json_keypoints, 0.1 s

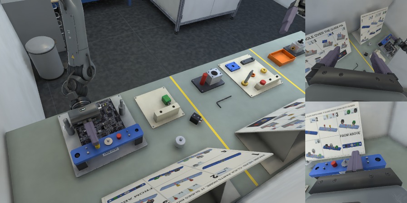R 295 -520 965, 97 -18 -16, -18 -98 0, 0. L 496 106 1239, 32 -68 -66, -84 -53 14, 94. Base. Camera 618 -595 1563, -45 43 -79, 62 78 7
{"right": {"points": [178.3, -499.2, 984.6, 296.6, -510.6, 965.3, 293.0, -530.3, 965.4]}, "left": {"points": [457.5, 187.9, 1318.3, 448.1, 75.9, 1247.4, 543.3, 136.4, 1230.9]}, "base": [0.0, 0.0, 0.000]}

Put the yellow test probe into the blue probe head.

{"right": {"points": [175.4, -497.0, 975.9, 293.4, -508.3, 954.5, 289.8, -528.0, 954.5]}, "left": {"points": [456.9, 188.9, 1318.1, 447.4, 77.0, 1247.2, 542.6, 137.4, 1230.6]}, "base": [-0.1, 0.0, 0.000]}
